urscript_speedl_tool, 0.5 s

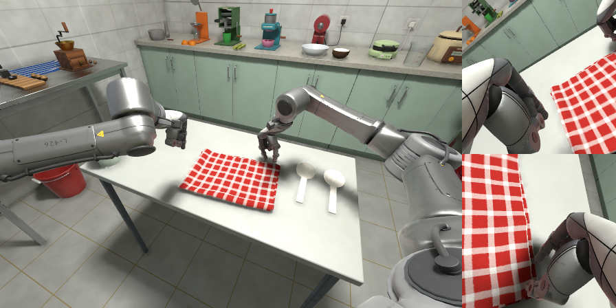R 148 486 574, 18 95 -27, -52 33 79, 18, tips 15 27 134, 17 75 136, 7 47 80, -11 43 71. L -149 361 481, 2 100 9, -24 9 -97, 0, tips 22 -48 87, 19 -52 135, 7 -47 80, -10 -43 71. Head -21 39. Camera 533, 0 63 77, 100 0 0

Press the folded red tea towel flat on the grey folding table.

speedl(in_tool([0.004, 0.018, 0.020, 0.01, 0.01, -0.01]), a=5) # right
rq_move(210) # right
set_thumb([0.000, 0.000, 0.000]) # right
set_index([0.000, 0.000, 0.000]) # right
set_middle([0.000, 0.000, 0.000]) # right
set_ring([0.000, 0.000, 0.000]) # right
speedl(in_tool([0.000, 0.001, -0.001, 0.00, 0.00, 0.00]), a=5) # left
rq_move(255) # left
set_thumb([0.000, 0.000, 0.000]) # left
set_index([0.000, 0.000, 0.000]) # left
set_middle([0.000, 0.000, 0.000]) # left
set_ring([0.000, 0.000, 0.000]) # left
set_head([0.00, 0.00])
